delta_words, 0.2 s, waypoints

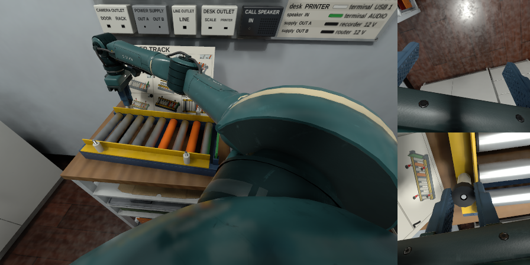R -298 348 538, 0 100 0, -6 0 -100, 27. L -526 198 -134, 0 100 0, -57 0 -82, 110. Base. Head -56 45. Camera 455, 0 71 71, 100 0 0

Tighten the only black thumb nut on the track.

R right 0 tipaway 0 close 12 L right 0 B500500500 E501500
